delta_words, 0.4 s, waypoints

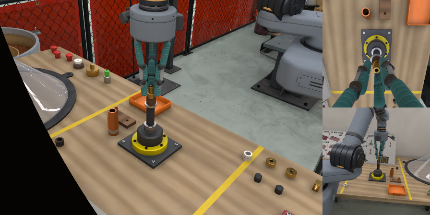R -10 370 652, 0 100 0, -2 0 100, 21. Base. Camera 558, 2 55 84, 100 -4 0

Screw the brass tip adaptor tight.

R right 0 close 21 B500500500
